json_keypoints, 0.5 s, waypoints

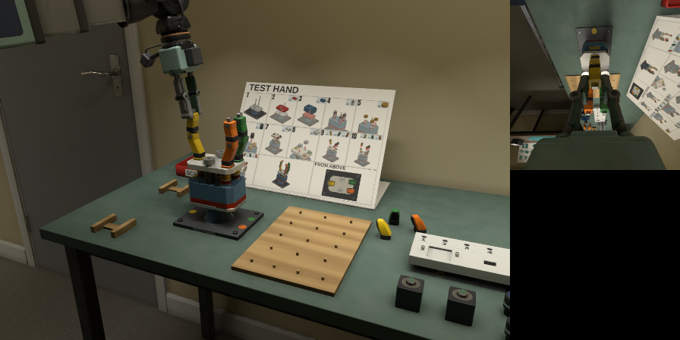R 570 -284 258, 0 -17 -99, 100 2 0, 21. Base. Camera -176 -850 456, 82 45 -35, 47 -88 -2
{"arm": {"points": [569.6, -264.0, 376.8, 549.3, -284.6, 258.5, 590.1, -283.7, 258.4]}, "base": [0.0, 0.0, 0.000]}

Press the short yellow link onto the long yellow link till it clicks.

{"arm": {"points": [569.4, -263.9, 370.1, 559.8, -284.2, 251.8, 579.8, -283.9, 251.8]}, "base": [0.0, 0.1, 0.000]}
